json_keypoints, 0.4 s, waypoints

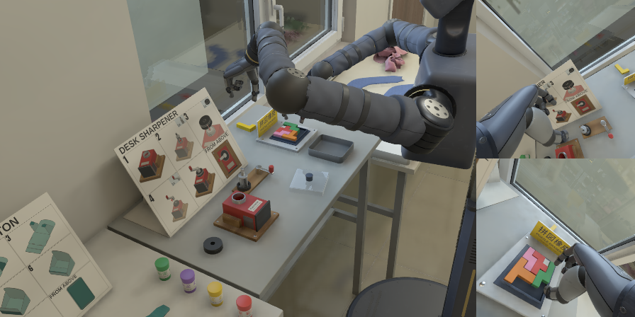R 555 -242 916, 0 0 -100, 99 -12 0, 30, tips 15 15 124, 15 77 125, 7 43 74, -10 40 66, -21 39 59. L 580 101 1174, 0 0 -100, -100 4 0, 39, tips 15 -10 125, 15 -83 126, 6 -44 74, -10 -40 66, -21 -40 59. Base. Camera -20 1270 1832, 40 -73 -55, -90 -43 -8
{"right": {"points": [554.5, -241.4, 1035.7, 530.2, -238.7, 915.6, 579.8, -244.9, 915.8], "thumb": [15.1, 15.0, 124.4], "index": [15.1, 76.8, 125.1], "middle": [6.6, 43.3, 74.4], "ring": [-10.0, 40.2, 66.0], "little": [-21.1, 39.3, 59.2]}, "left": {"points": [580.3, 101.1, 1294.0, 550.8, 102.5, 1174.1, 609.3, 100.0, 1174.0], "thumb": [15.3, -9.8, 124.6], "index": [15.2, -82.8, 125.6], "middle": [6.2, -43.8, 74.0], "ring": [-10.2, -40.4, 65.8], "little": [-21.2, -39.5, 59.3]}, "base": [0.0, 0.0, 0.000]}

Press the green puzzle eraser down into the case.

{"right": {"points": [551.6, -241.0, 1028.9, 531.6, -238.8, 908.8, 572.3, -243.8, 908.9], "thumb": [15.1, 21.1, 124.4], "index": [15.2, 69.7, 125.1], "middle": [6.6, 43.3, 73.7], "ring": [-10.1, 40.5, 66.5], "little": [-20.8, 39.3, 59.2]}, "left": {"points": [580.4, 101.2, 1294.2, 551.0, 102.9, 1174.3, 609.3, 100.2, 1174.1], "thumb": [15.3, -9.7, 124.6], "index": [15.3, -82.1, 125.6], "middle": [6.2, -43.6, 73.5], "ring": [-10.4, -40.8, 65.1], "little": [-20.8, -39.5, 59.4]}}
